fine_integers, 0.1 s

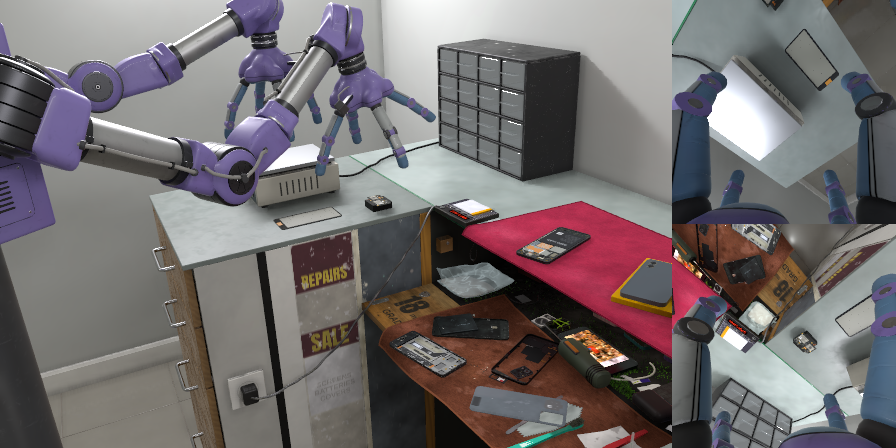R 771 -300 369, 22 -12 -97, 46 89 0, 195, tips 0 -110 179, 139 0 163, 0 109 179, -140 0 163. L 737 -24 401, 0 0 -100, -46 -89 0, 195, tips 0 110 179, 110 0 179, 0 -110 179, -110 0 179. Camera -312 -1101 763, 70 60 -39, 63 -77 -8
77056,-30040,36872,6931,28107,-871,19540,0,-10995,17878,13874,-1,16315,-2,10949,17895,-13972,-1,16260,73690,-2418,40104,30520,-7448,1,19540,0,10978,17881,10987,0,17877,-3,-10987,17877,-10987,3,17877

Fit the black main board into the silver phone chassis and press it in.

77058,-30044,36870,6932,28106,-872,19540,0,-10955,17894,14574,-1,15715,-2,10935,17900,-14594,-1,15742,73703,-2406,40112,30523,-7451,4,19540,0,10979,17881,10987,0,17877,-3,-10987,17877,-10987,3,17877
